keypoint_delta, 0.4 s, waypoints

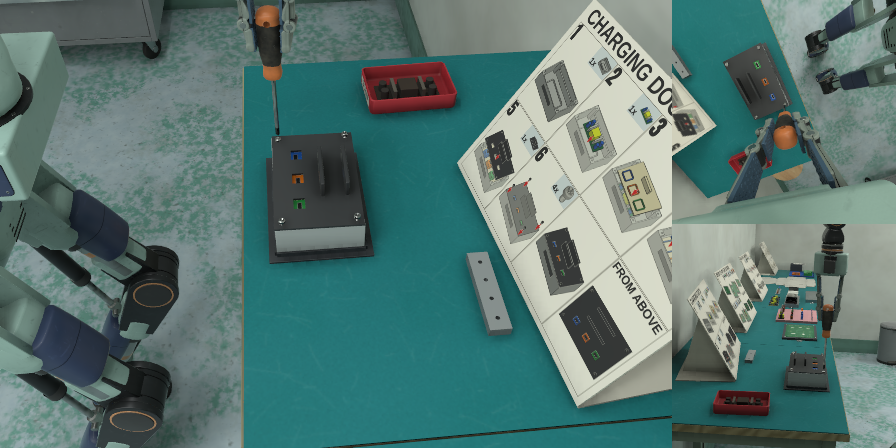R -86 445 740, 0 100 -1, -100 0 7, 31. Base. Camera 687, 0 74 68, 100 0 0

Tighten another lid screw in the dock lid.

R514474488470499512536500486 B500500500
